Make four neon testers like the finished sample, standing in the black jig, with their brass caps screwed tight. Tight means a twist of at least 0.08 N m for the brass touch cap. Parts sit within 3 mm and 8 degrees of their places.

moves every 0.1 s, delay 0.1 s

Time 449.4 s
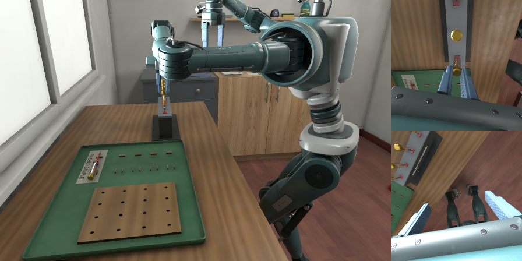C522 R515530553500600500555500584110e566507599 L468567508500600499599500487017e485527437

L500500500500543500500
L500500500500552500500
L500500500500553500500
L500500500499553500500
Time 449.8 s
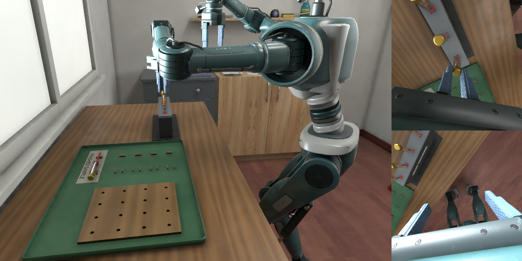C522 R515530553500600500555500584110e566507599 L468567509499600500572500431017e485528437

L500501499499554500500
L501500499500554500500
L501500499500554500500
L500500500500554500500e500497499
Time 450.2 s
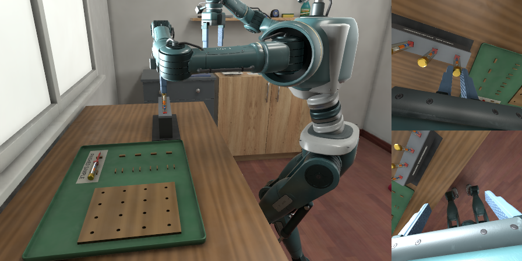C522 R515530553500600500555500584110e566507599 L468567509499600500499500400017e485528437

L500501500499553500500
L499501500499553500500
L499500500500554500500
L500500499500554500500
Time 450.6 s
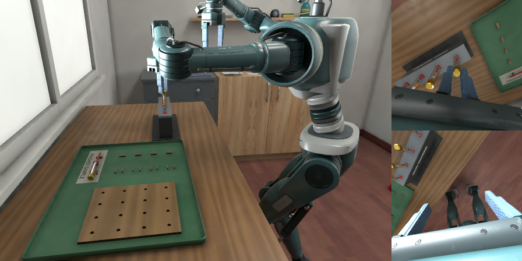C522 R515530553500600500555500584110e566507599 L468567509500600500427500432017e485527437

L500500500500553500500
L500500500500553500500
L500500500500554500500
L500500500500553500500
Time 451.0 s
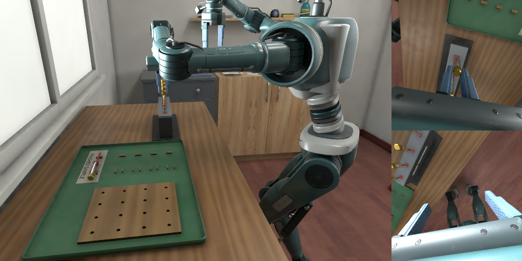C522 R515530553500600500555500584110e566507599 L468567509500600501400500507016e485528437

L500501500500553500500e500497499
L500500500500554500500
L500500500500554500500
L499500500500553500500
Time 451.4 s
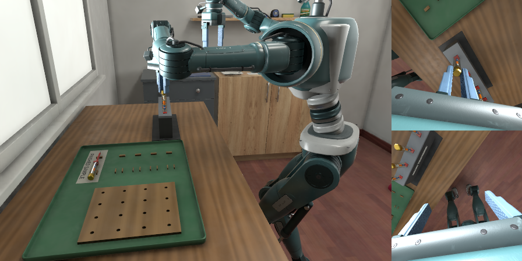C522 R515530553500600500555500584110e566507599 L468567509501600501436500577016e485527437

L499501500500553500500
L500501500500553500500
L500501500500554500500
L500501500500554500500
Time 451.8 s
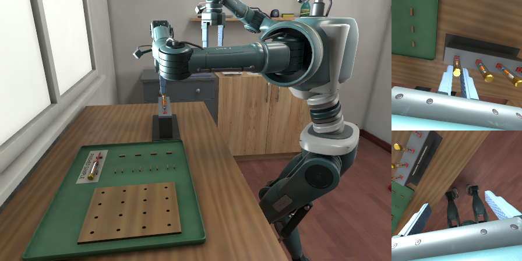C522 R515530553500600500555500584110e566507599 L468567509501600500512499599016e485528437

L500501500500553500500
L500501500500554501500
L500501500500550501500
L500501499499531500500
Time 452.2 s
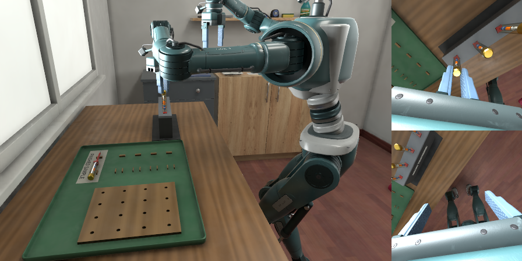C522 R515530553500600500555500584110e566507599 L468567508501600500580500560016e485528437

L499501499499511500500e500496499
hold
hold
hold
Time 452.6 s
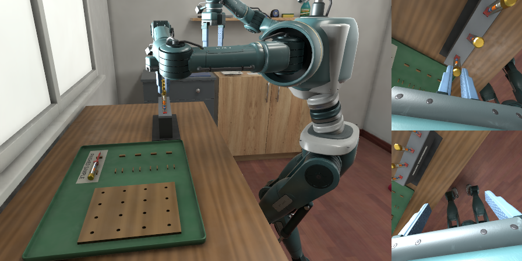C522 R515530553500600500555500584110e566507599 L468567508501600499590500544016e485527437

L500501500500500500515
L500501500500500500510
hold
hold
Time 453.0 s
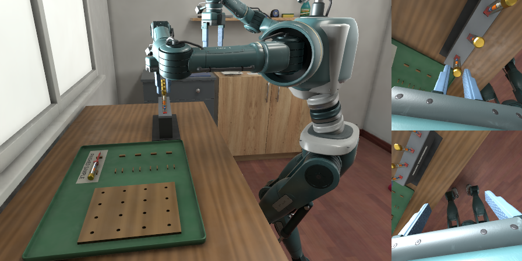C522 R515531553500600500555500584110e566507599 L468568508501600499590500544026e485527437

L500499500500496500500
L500499500500478500500
L500499501500458500500
L500500501500449500500
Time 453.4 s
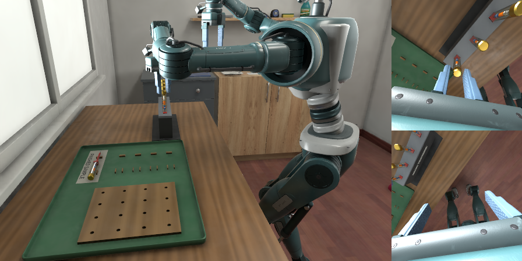C522 R515530553500600500555500584110e566507599 L468567508501600499571500571026e485527437

L500500500500448500500
L500500499500448500500
L500501499500448500500
L500501500500448500500
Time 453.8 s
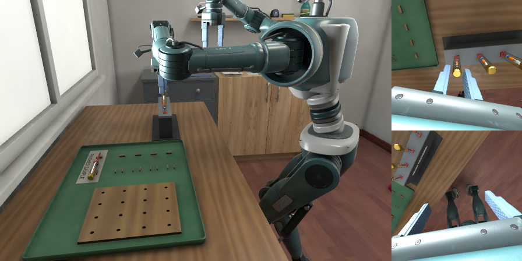C522 R515530553500600500555500584110e566507599 L468567508501600500499500600026e485528437

L500500501500448500500
L500500500500447500500
L500500500500448500500e500497499
L500500500500448500500
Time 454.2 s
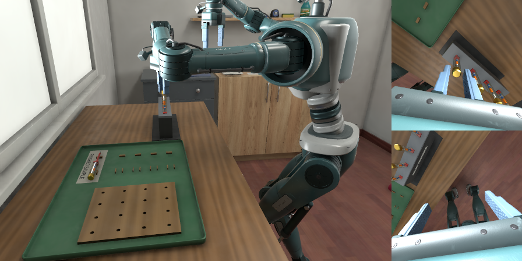C522 R515530553500600500555500584110e566507599 L468568509501600501428500569026e485527437

L500499500500448500500
L500499500500447500500
L500500500500452500500
L500500500500470500500
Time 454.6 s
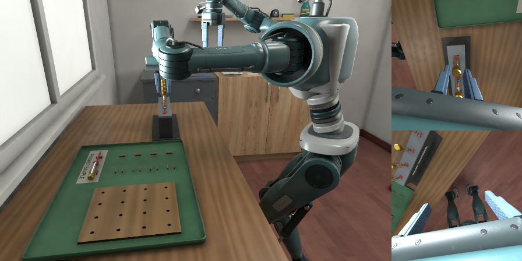C522 R515530553500600500555500584110e566507599 L468567509500600501400500499026e485527437

L500500500500490500500
hold
L500500500500500500484
hold
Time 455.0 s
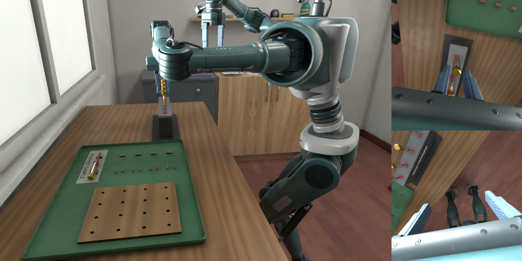C522 R515530553500600500555500584110e566507599 L468567509500600501400500490025e485528437

hold
hold
L500500500500503500500
L500500499500518500493
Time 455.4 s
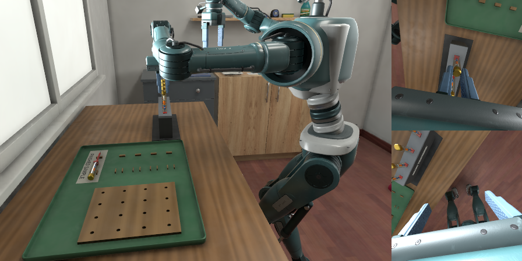C522 R515530553500600500555500584110e566507599 L468567509500600501400500492016e485528437

L500500499500534500500
L500501500500542500500
L500501500500543500500
L500501500500543500500
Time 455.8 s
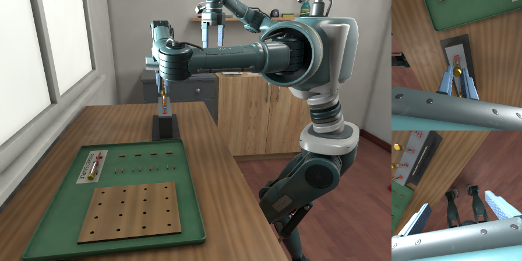C522 R515530553500600500555500584110e566507599 L468567509500600501412500548016e485528437

L500500501500541500500
L500500501500533500500
L500500501500525500500e499495501
L500500500500520500500
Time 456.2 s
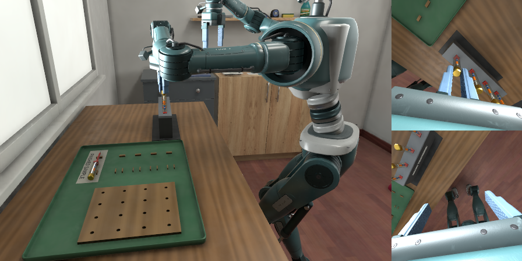C522 R515531553500600500555500584110e566507599 L468567509501600501447500585016e485527437

L500500500500519500500
L500500500500520500500
L500500500500520500500
L500501500500519500500
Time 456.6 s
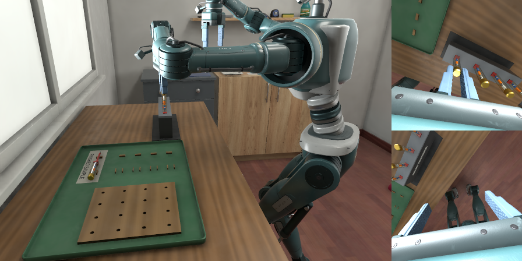C522 R515530553500600500555500584110e566507599 L468567509501600500474500597016e485527437

L500501500500519500500
L500501499500519500500
L500501499500519500500
L499501500500520500500
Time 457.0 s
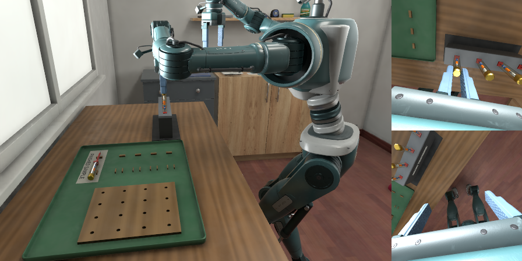C522 R515530553500600500555500584110e566507599 L468567508501600500503500600017e485527437

L499501500500519500500
L500501500500514500500
L500501500500509500500
L500501500500507500500
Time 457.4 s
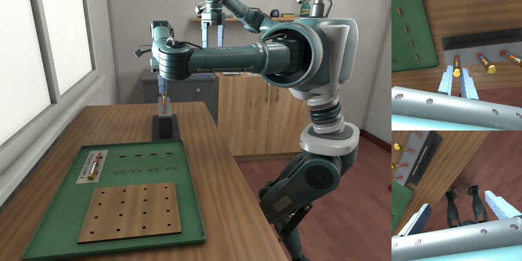C522 R515530553500600500555500584110e566507599 L468567508501600500525499597016e485527437

L500501500500507500500
L500501500500507500500
L500500500500499500500
hold
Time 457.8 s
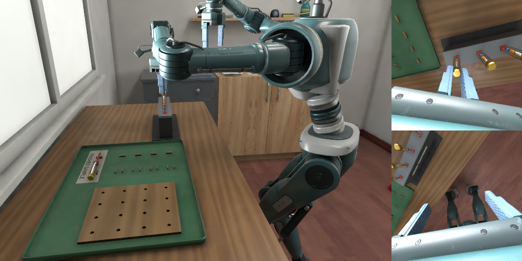C522 R515530553500600500555500584110e566507599 L468567508501600500530499595016e485527437

hold
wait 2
L500500500500500500515
L500500500500500500514
hold
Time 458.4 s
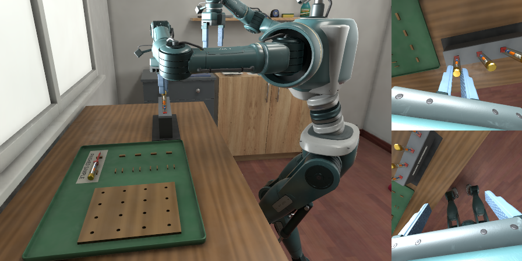C522 R515530553500600500555500584110e566507599 L468567508501600500529499596023e485527437

hold
hold
L500494500
L500487500500500500529
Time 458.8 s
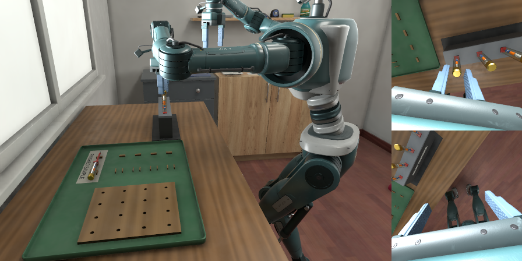C522 R515530553500600500555500584110e566507599 L468567508501600500529499596030e485527437

L503477500
L509470501e501480500
L521470502e502470500
L533476504e502477501
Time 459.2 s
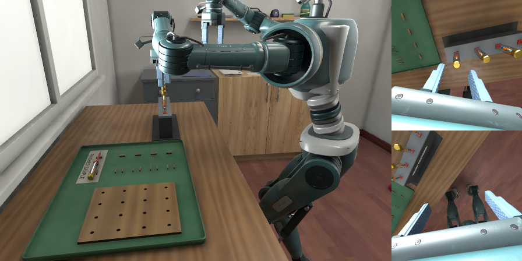C522 R515531553500600500555500584110e566507599 L471556509501600501529499596058e486519438

L534483505e501487502
L528490504e501490503
L517493502e502489500
L508496501e502490499
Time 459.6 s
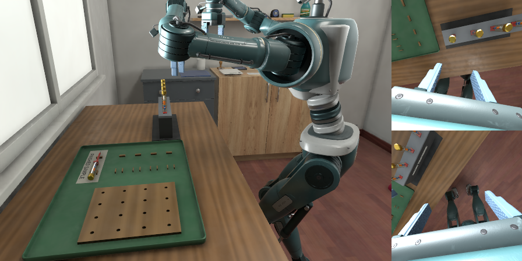C522 R515531553500600500555500584110e566507599 L484550511501600500529500596059e486513438

L503498500
hold
hold
hold
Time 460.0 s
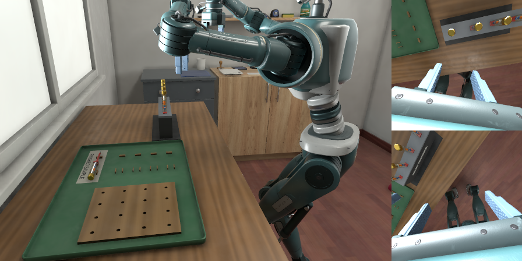C522 R515530553500600500555500584110e566507599 L486549511501600500529499596059e487512438

hold
hold
hold
hold
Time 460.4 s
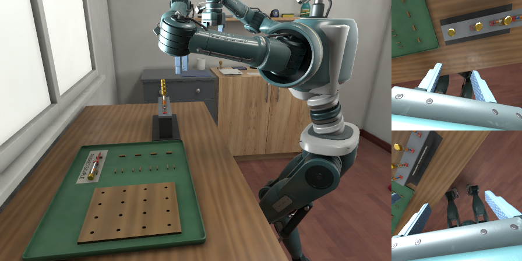C522 R515530553500600500555500584110e566507599 L486549511501600500529499596059e487512438

hold
hold
hold
hold
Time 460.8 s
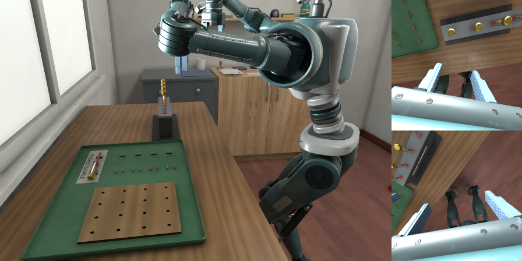C522 R515530553500600500555500584110e566507599 L486549511501600500529499596059e487512438

done
